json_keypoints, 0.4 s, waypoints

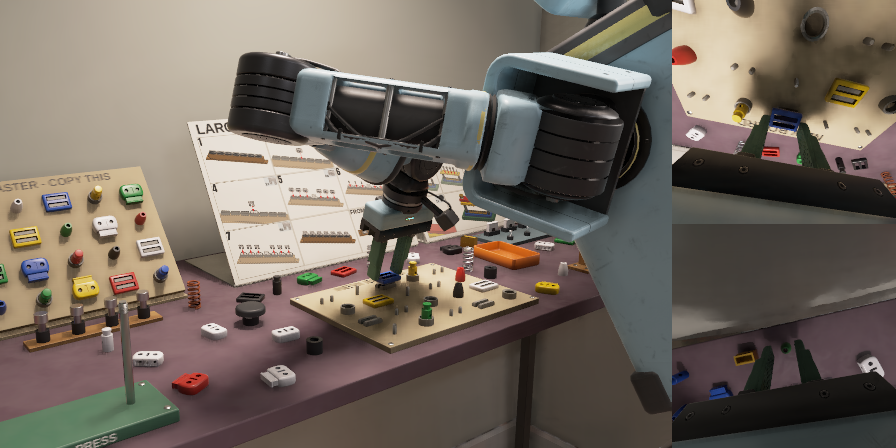R 363 -720 41, -6 -29 -96, -98 21 0, 30. L 423 112 41, 29 -7 -95, 21 98 0, 39. Base. Camera -251 1017 397, 63 -73 -24, -76 -65 0
{"right": {"points": [370.6, -686.1, 155.7, 387.4, -725.7, 40.9, 338.7, -715.2, 41.0]}, "left": {"points": [387.7, 119.7, 155.5, 428.9, 140.7, 40.9, 416.6, 83.1, 41.1]}, "base": [0.0, 0.0, 0.000]}

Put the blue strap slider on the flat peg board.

{"right": {"points": [369.9, -687.1, 132.9, 386.9, -726.6, 18.2, 338.2, -716.2, 18.1]}, "left": {"points": [387.7, 119.8, 143.4, 428.1, 136.5, 28.9, 417.7, 87.5, 29.0]}, "base": [-0.2, -0.1, 0.000]}
